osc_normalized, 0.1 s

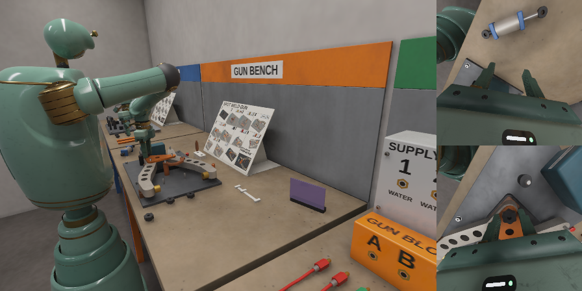R 311 57 935, 0 0 -100, 56 83 0, 39. L 309 346 984, 6 -11 -99, 89 46 0, 59. Base. Camera 117 -1027 1287, 44 85 -30, 88 -48 -6

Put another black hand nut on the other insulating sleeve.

[-0.003, -0.003, 0.039, 0.000, 0.000, 0.000, 0.30, 0.000, 0.000, 0.000, 0.000, 0.000, 0.000, -0.07, 0.000, 0.000, 0.000]
